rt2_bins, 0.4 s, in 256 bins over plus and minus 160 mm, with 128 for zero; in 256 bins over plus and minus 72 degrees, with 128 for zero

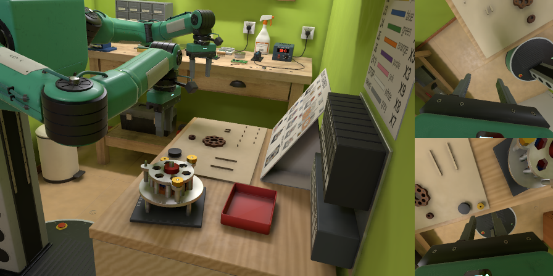R 475 -23 125, 0 0 -100, -19 -98 0, 37. L 470 429 184, 0 0 -100, -70 -71 0, 60. Camera 766 -878 503, -17 90 -41, 98 21 6

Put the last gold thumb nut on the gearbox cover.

0 127 136 84 128 128 143 169 128 128 128 128 128 128 115
